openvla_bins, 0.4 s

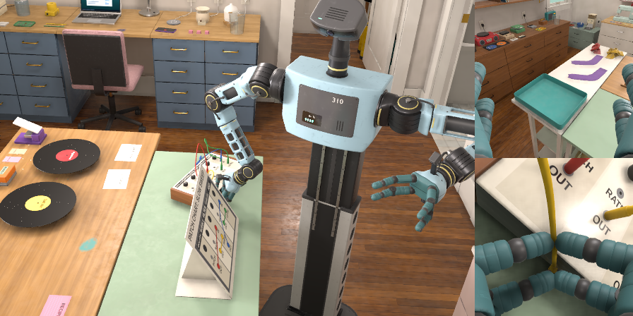R -81 144 2220, -63 46 63, -15 -87 48, 0, tips 19 -7 110, 19 9 110, -19 6 110, -19 -6 110. L 368 108 1219, -82 42 -40, -57 -46 68, 112, tips 19 66 131, 19 -66 131, -19 -66 131, -19 66 131. Base. Camera 1374, 2 -84 -54

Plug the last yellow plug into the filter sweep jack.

131 124 124 121 129 139 0 128 128 128 128 128 128 128 128 128 128 128 128 128 128 128 128 128 128 255 128 128 128 128 128 128 128 128 128 128 128 128 128 128 128
